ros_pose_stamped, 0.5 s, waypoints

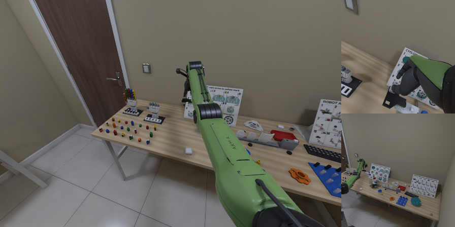R 734 -433 279, 11 16 -98, 73 -68 -3, 11, tips 17 29 124, 15 66 126, 6 43 74, -10 40 66. Base. Head -25 35. Camera 128 -36 614, 74 -35 -57, -42 -91 0
pose: {position: {x: 0.7340, y: -0.4332, z: 0.2794}, orientation: {x: -0.913, y: -0.395, z: -0.083, w: 0.050}}
gripper: {position: 0.0108}
thumb: {thumb_x: 0.0168, thumb_y: 0.0290, thumb_z: 0.1243}
index: {index_x: 0.0151, index_y: 0.0662, index_z: 0.1257}
middle: {middle_x: 0.0063, middle_y: 0.0434, middle_z: 0.0741}
ring: {ring_x: -0.0099, ring_y: 0.0401, ring_z: 0.0659}
base: {forward: 0.0000, left: 0.0000, turn_left: 0.000}
head: {pan: -0.437, tilt: 0.612}

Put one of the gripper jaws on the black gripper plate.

pose: {position: {x: 0.7350, y: -0.4340, z: 0.2889}, orientation: {x: -0.911, y: -0.400, z: -0.083, w: 0.051}}
gripper: {position: 0.0117}
thumb: {thumb_x: 0.0138, thumb_y: 0.0270, thumb_z: 0.1242}
index: {index_x: 0.0150, index_y: 0.0659, index_z: 0.1256}
middle: {middle_x: 0.0061, middle_y: 0.0430, middle_z: 0.0738}
ring: {ring_x: -0.0099, ring_y: 0.0402, ring_z: 0.0656}
